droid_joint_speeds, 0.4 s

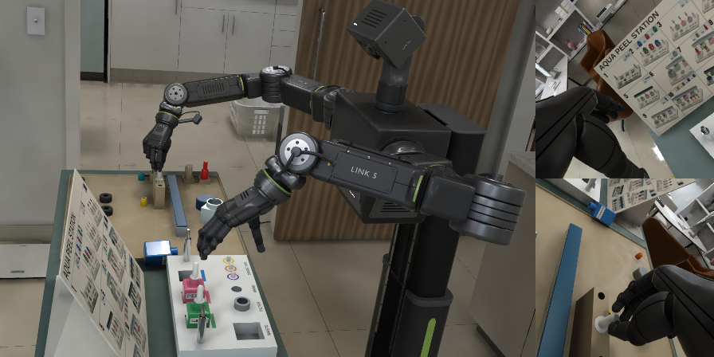R joints 80 76 -91 80 124 -60 -68, 504 -426 113, 3 -1 -100, 52 85 1, 7, tips 13 28 105, 21 50 105, 6 45 105, -8 35 49, -18 34 45. L joints -4 104 17 123 86 -64 41, 453 343 290, 0 0 -100, -100 0 0, 81, tips 13 10 103, 18 -89 104, 3 -90 105, -11 -90 102, -24 -88 86. Torso joints 781. Base. Camera 676 1289 836, -25 -89 -39, -97 23 11

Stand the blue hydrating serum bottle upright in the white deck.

[0.31, -0.17, -0.19, 0.26, -0.23, -0.08, 0.35, 0.40, -0.001, -0.051, -0.001, -0.002, 0.056, 0.000, 0.000, 0.063, 0.000, 0.000, -0.005, 0.010, -0.001, -0.002, 0.008, -0.01, 0.01, 0.00, -0.01, 0.01, 0.00, 0.00, 0.00, 0.000, 0.000, 0.000, 0.000, 0.000, 0.000, 0.000, 0.000, 0.000, 0.000, 0.000, 0.000, 0.000, 0.000, 0.000, -0.002, 0.000, 0.000, 0.000]
